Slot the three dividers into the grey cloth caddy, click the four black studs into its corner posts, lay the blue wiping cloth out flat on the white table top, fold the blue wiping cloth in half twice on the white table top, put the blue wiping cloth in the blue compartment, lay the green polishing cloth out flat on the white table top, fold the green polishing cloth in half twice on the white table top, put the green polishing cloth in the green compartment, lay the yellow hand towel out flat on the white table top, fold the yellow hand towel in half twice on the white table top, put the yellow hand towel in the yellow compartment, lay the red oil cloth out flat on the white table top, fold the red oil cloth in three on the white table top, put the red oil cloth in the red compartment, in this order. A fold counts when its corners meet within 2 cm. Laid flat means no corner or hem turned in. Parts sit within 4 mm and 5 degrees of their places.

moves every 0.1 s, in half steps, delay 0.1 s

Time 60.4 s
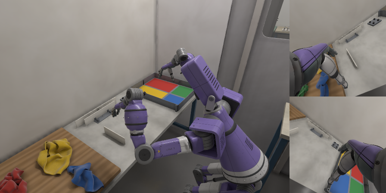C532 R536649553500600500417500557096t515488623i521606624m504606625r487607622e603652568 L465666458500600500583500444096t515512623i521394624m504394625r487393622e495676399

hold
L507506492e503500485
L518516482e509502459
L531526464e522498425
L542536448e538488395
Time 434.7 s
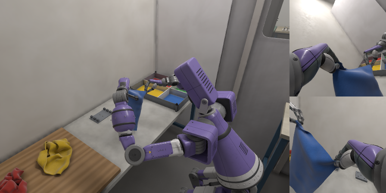C532 R498668541434571475426447543000t515540624i521549625m504546625r488547622e612680566 L469637497498567574504574433000t512453620i517442625m504442625r488447622e484670391

R494466526525510501500 L480520511498468500500t507475486
R494464526527510500500 L478520513498466500500
R493464524527512502500 L478522513498468500500r500501500
R493466524527512502500 L479522515498466500500
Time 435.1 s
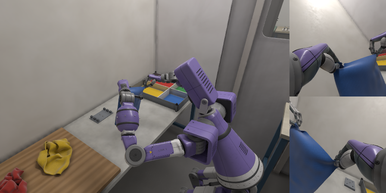C532 R496661547433574494430439537000t515540624i521549625m504546625r488547622e609674566 L463641500480568570521573435000t512453620i517442625m504442625r488447622e485669389

R493468524525512501500 L479522517498466500500
R491466525525512501500 L482520518496466501500
R489466523525512501500 L482520518496468501500
R489470517521510502500 L485514516498474500500e495498532
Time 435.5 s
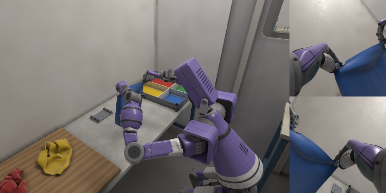C532 R494653553433573515433432531000t515540624i521549625m504546625r488547622e605671565 L458646503463570562536572441000t512452620i517442625m504442625r488447622e483670394

R492480510515506501500 L490510510500480500500
R497490505508502500500 L495504503500488502500
hold
hold
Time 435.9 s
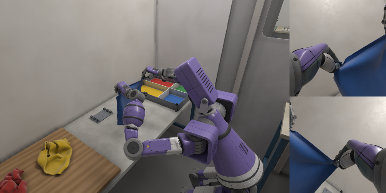C532 R493649556433570526435429526000t515540624i521549625m504546625r488547622e602668565 L456648505454570555544572446000t512452620i517442625m504442625r488448622e483670400

L500500500
hold
hold
hold
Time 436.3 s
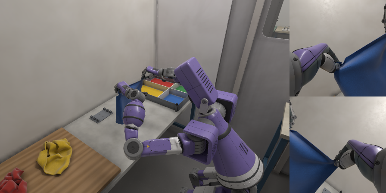C532 R493649556433570526435428526000t515540624i521550625m504546625r488547622e602668565 L456648505454569555544572446000t512452620i517442625m504442625r488448622e483670400

hold
hold
R500500500
hold
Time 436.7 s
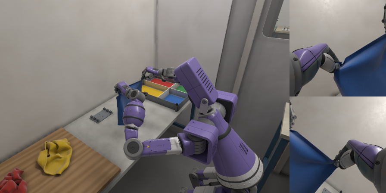C532 R493649556433570526435428526000t515540624i521550625m504546625r488547622e602668565 L456648505454569555544572446000t512452620i517442625m504442625r488448622e483670400

hold
hold
hold
hold
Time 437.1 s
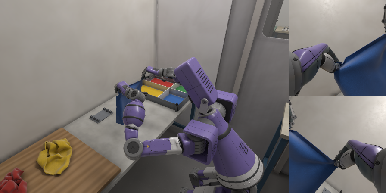C532 R493649556433570526435428526000t515540624i521550625m504546625r488547622e602668565 L456648505454569555544572446000t512452620i517442625m504442625r488448622e483670400

hold
hold
hold
hold
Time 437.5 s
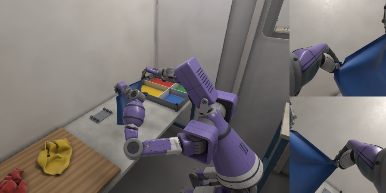C532 R493649556433570526435428526000t515540624i521550625m504546625r488547622e602668565 L456648505454569555544572446000t512452620i517442625m504442625r488448622e483670400

hold
hold
hold
hold
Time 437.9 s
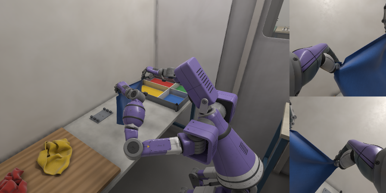C532 R493649556433570526435428526000t515540624i521549625m504546625r488547622e602668565 L456648505454569555544572446000t512452620i517442625m504442625r488448622e483670400

hold
hold
hold
hold
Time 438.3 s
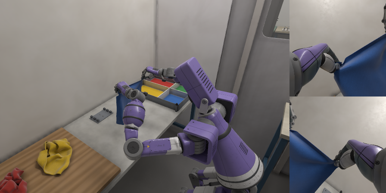C532 R493649556433570526435428526000t515540624i521549625m504546625r488547622e602668565 L456648505454569555544572446000t512452620i517442625m504442625r488448622e483670400

hold
hold
hold
hold
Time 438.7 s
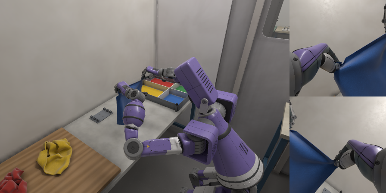C532 R493649556433570526435428526000t515540624i521549625m504546625r488547622e602668565 L456648505454569555544572446000t512452620i517442625m504442625r488448622e483670400

hold
hold
hold
hold
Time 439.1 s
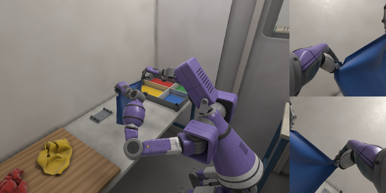C532 R493649556433570526435428526000t515540624i521549625m504546625r488547622e602668565 L456648505454569555544572446000t512452620i517442625m504442625r488448622e483670400

hold
hold
hold
R498500502 L496500501
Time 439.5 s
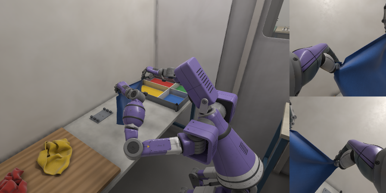C532 R493649556433570526435428526000t515540624i521549625m504546625r488547622e602668565 L456648505454569555544572446000t512452620i517442625m504442625r488448622e483670400

R488502509 L486502509
R471502519500500502500 L474504520
R452504531 L456504530
R439508540502500502500 L441506540502500502500
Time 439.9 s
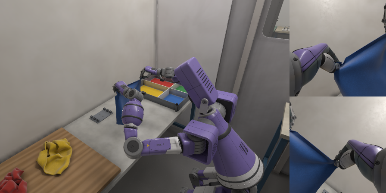C532 R488649559433569526436428526000t515540624i521549625m504546625r488547622e600669564 L451649508454570555544572446000t512452620i517442625m504442625r488448622e482670402

R434506543503502503500e459498489 L434506545503500503500
R436502543 L434506545e499494543
R440500542501500504500 L436502543503500503500
R438502543 L436500543
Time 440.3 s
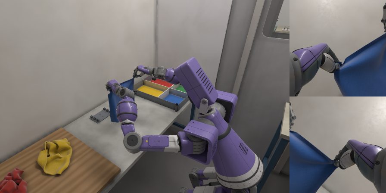C532 R474650569432568527437427526000t515540624i521549625m504546625r488547622e591668562 L437650518453569556543573447000t512452620i517442625m504442625r488448622e482670411

R436514543503500503500 L437512541502500502500
R439518538 L441518538505500503500
R462536523 L464536524502500502500
R487554507500502500500 L488554509498500498500
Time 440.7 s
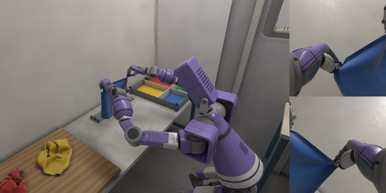C532 R461653577431567528438426525000t515540624i521549625m504546625r488547622e580667557 L424653526453567557542574448000t512452620i517442625m504442625r488448622e483669421

R509562496498502498500 L507560494
R522560489497500497500 L519560485498500498500e497534470
R527556484499500496500 L527556484497500497500
R533556480499500496500 L531554483497500497500
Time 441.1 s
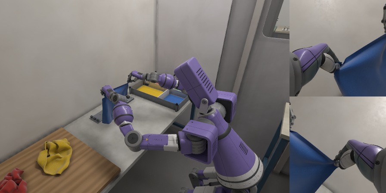C532 R464667576433569527436427526000t515540624i521549625m504546625r488547622e582675558 L427666525454569556543573447000t512452620i517442625m504442625r488448622e483676419

R536554476499498496500e540528514 L534552478498500498500
R537550471 L536550476498502498500
R541548470500498498500 L537550471
R541544472497498497500 L539550471498502498500
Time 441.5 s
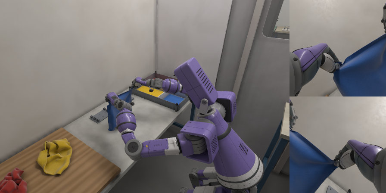C532 R472678570434570527435429526000t515540624i521550625m504546625r488547622e590683560 L434678520455570555544571445000t512452620i517442625m504442625r488448622e483684411

R541544470 L541548472
R540546469500498498500 L542546470497502497500e509520459
R541546470500498498500 L542544468
R541544474499498496500 L540544469
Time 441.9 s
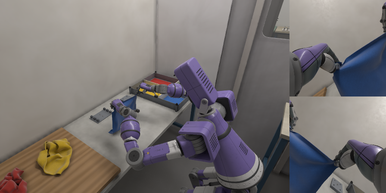C532 R481688564434571525434430526000t515540624i521550625m504546625r488547622e599690561 L444688513456571555544570444000t512452620i517442625m504442625r488448622e485691402

R539546475 L541548472498502498500
R537544473 L541548474
R537544471500498498500e534514498 L541548472498502498500
R537542471499498496500 L541548472
